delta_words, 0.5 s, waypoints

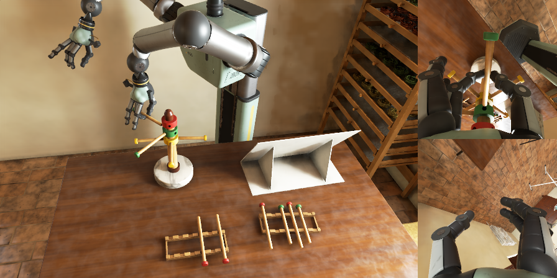R -528 634 1126, -38 87 -31, -44 -47 -76, 48, tips 0 -34 145, 23 32 146, 0 31 147, -23 102 129. L -238 773 971, 0 100 -1, 63 0 78, 6, tips 0 13 145, 23 -79 145, 0 -11 146, -23 -81 144. Base. Camera 1036, 1 68 73, 100 -2 0

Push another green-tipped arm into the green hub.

R tipaway 0 open 1t500500500i500500501m500500500r500500500 L right 9 down 1 near 5 cw 1 close 6t500490496i500500500m500516493r500500500 B500500500
